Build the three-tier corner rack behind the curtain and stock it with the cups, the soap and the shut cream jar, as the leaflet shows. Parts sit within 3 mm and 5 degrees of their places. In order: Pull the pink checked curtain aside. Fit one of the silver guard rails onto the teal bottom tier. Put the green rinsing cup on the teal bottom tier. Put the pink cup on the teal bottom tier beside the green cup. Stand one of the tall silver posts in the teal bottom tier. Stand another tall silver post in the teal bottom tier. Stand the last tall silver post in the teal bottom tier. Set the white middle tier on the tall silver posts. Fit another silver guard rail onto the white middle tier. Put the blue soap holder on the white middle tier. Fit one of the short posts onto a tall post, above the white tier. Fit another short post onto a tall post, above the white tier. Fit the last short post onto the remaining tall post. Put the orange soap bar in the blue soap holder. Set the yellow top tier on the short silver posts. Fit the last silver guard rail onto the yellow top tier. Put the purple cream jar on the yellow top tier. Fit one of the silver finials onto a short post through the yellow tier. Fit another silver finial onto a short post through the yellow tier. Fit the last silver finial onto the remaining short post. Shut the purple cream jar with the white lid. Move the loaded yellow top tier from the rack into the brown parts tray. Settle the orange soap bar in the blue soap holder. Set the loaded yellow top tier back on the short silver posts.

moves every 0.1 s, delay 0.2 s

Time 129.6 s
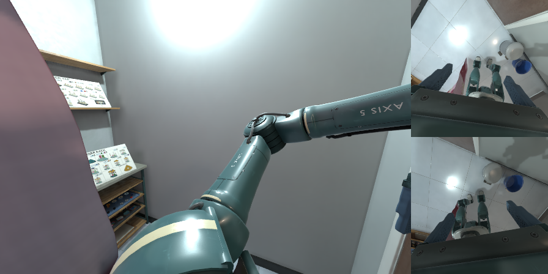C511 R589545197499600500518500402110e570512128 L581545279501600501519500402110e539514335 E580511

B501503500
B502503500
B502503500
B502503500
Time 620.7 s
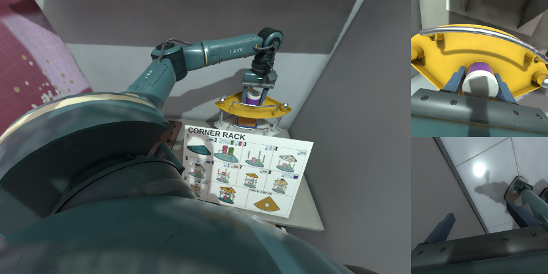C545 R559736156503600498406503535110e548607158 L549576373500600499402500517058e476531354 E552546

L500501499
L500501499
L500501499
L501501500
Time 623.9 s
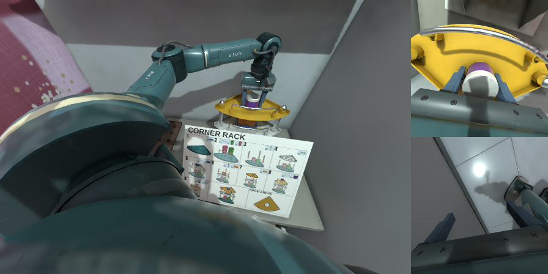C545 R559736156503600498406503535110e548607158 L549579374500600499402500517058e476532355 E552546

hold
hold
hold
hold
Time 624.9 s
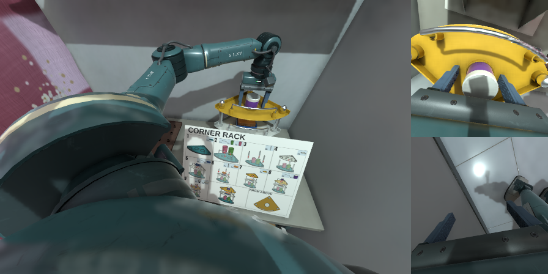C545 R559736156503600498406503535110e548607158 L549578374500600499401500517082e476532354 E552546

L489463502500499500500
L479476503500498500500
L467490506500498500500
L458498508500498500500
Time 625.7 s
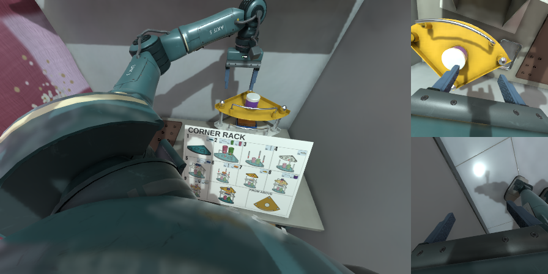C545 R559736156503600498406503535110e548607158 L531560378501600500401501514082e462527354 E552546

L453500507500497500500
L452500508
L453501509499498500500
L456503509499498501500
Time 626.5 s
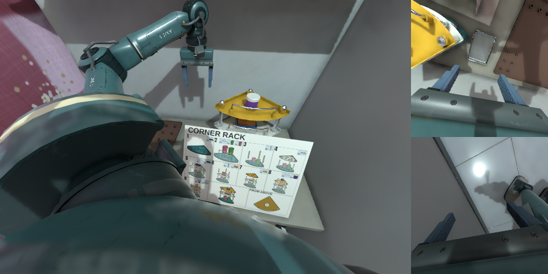C545 R559736156503600498406503535110e548607158 L492562385500600500400500507082e432532346 E552546

L480540514500496500500
L481540513500496500500
L481539513500497500500
L480537513501496500500
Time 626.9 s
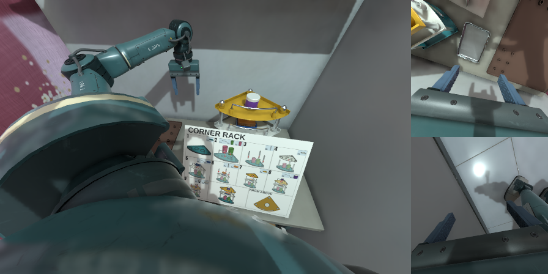C545 R559736156503600498406503535110e548607158 L480575391501600499400501502082e425534341 E552546

L484531511
L489522509500498500500
L495512505
hold
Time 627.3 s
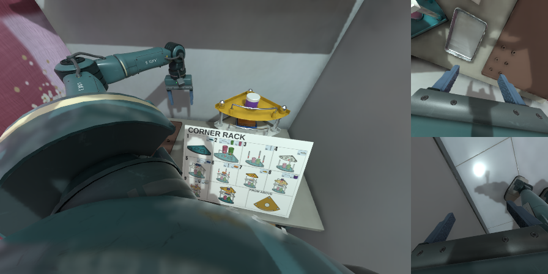C545 R559736156503600498406503535110e548607158 L473591396500600500400500497082e422535339 E552546

hold
hold
hold
hold
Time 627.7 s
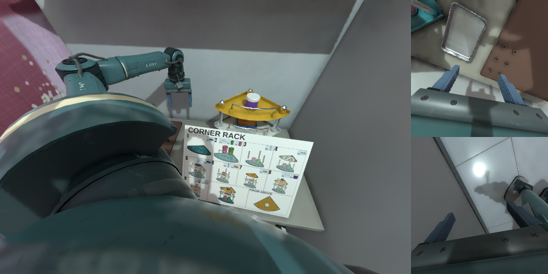C545 R559736156503600498406503535110e548607158 L471594397501600499400501496082e422535339 E552546

hold
hold
hold
hold
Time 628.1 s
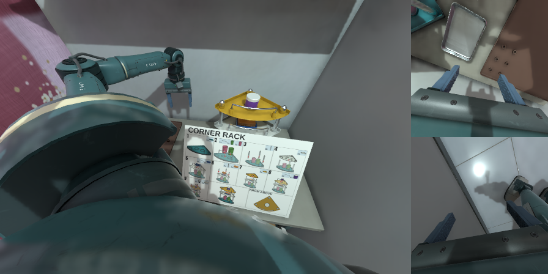C545 R559736156503600498406503535110e548607158 L471594397501600499400501496082e422535339 E552546

hold
hold
hold
hold
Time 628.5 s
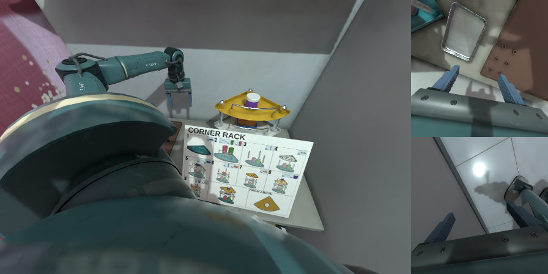C545 R559736156503600498406503535110e548607158 L471594397501600499400501496082e422535339 E552546

done
